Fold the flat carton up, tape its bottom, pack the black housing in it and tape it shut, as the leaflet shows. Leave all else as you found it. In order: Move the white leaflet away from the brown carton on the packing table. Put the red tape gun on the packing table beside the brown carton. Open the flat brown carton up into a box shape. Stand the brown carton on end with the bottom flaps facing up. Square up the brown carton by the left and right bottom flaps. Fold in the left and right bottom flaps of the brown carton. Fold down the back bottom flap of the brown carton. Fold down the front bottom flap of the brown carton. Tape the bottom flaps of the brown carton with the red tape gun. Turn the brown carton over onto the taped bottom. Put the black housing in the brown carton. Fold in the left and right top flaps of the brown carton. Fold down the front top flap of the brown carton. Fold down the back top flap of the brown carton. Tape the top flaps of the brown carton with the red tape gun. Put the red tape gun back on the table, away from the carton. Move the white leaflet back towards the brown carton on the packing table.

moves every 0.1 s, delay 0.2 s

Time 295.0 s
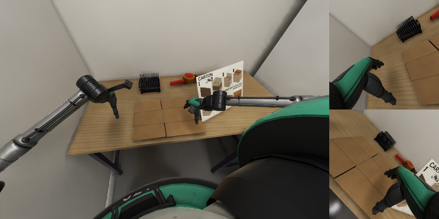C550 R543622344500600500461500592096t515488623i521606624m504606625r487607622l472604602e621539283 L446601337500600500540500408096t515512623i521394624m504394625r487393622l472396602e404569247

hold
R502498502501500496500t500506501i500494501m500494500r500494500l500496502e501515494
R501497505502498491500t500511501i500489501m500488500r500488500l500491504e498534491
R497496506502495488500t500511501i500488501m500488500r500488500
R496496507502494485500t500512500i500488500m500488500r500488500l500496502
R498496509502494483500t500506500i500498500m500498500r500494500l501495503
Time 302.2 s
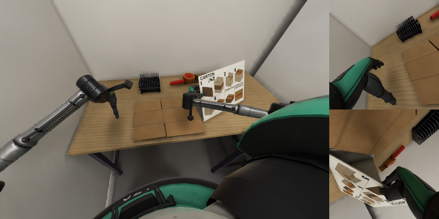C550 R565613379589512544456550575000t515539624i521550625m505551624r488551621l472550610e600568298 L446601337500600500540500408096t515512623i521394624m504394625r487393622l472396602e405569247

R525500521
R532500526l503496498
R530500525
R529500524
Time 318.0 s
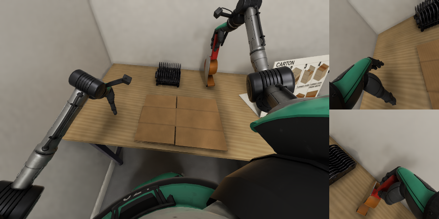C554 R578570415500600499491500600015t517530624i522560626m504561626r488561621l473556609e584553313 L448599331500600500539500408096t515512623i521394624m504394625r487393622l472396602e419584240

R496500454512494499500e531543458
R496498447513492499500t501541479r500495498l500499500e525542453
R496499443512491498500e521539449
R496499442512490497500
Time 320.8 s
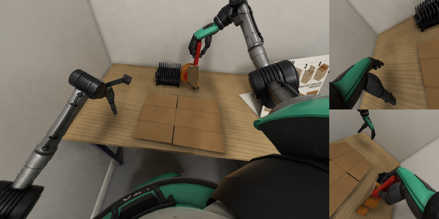C554 R546568392500600499400500502015t515530624i522560626m503560626r487561621l473554609e577543318 L449599331500600500539500408096t515512623i521394624m504394625r487393622l472396602e419584240

Rt501541479m502485492
hold
hold
hold
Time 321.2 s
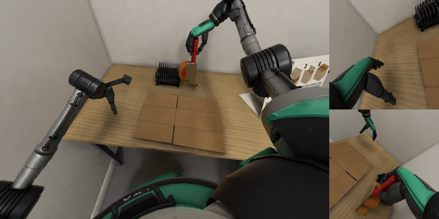C554 R545567394500600499400500499015t515530624i522560626m503560626r487561621l473554609e575542319 L448599331500600500539500408096t515512623i521394624m504394625r487393622l472396602e419584241

hold
R499497499
hold
hold
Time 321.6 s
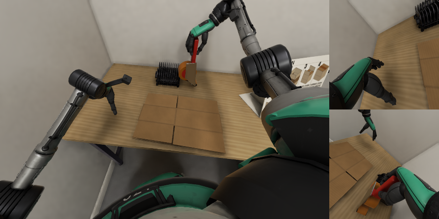C554 R545567394500600499400500499015t515530624i522560626m504560626r487561621l473554609e575542319 L449599331500600500539500408096t515512623i521394624m504394625r487393622l472396602e419584240

hold
B498500497
B492500487
R501497499 B483500472
B474500456
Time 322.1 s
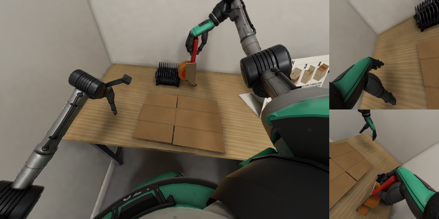C554 R545567394500600499400500499015t515530624i522560626m504560626r487561621l473554609e577542317 L449599331500600500539500408096t515512623i521394624m504394625r487393622l472396602e420584240

B466501443
B460502434
B456502428
B455502426
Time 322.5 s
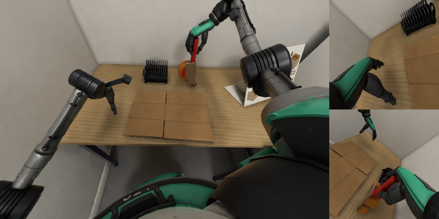C554 R545567394500600499400500499015t514530624i522560626m504560626r487561621l473554609e579542315 L448599331500600499539499408096t515512623i521394624m504394625r487393622l472396602e421584240

B457503429
B461502435
B467501445
B475500459
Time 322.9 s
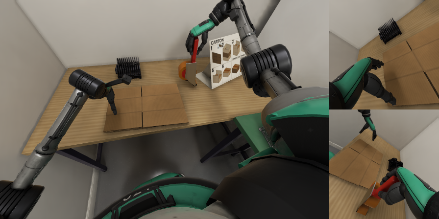C553 R545567394500600499400500499015t514530624i522560626m504560626r487561621l473554609e578542316 L448599332500600500539500408096t515512623i521394624m504394625r487393622l472396602e420584241

Rt503541480r501494498 B484500474
hold
hold
hold
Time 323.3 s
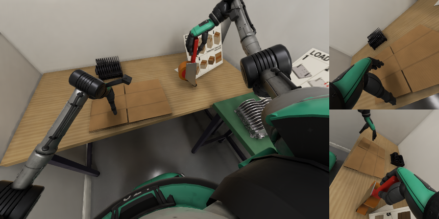C553 R544567394500600500400500499015t515530624i522560626m504560626r487561621l473554609e575542320 L448598332499600500539500408096t515512623i521394624m504394625r487393622l472396602e419585241

hold
hold
hold
R500500498
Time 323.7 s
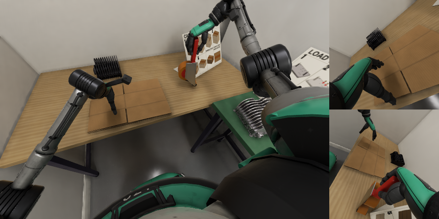C554 R545567394500600499400500499015t515529624i522560626m504560626r487561621l473554609e575542319 L449599331500600500539500408096t515512623i521394624m504394625r487393622l472396602e419584240

R499503499
R499505499
R500504498
R500504496
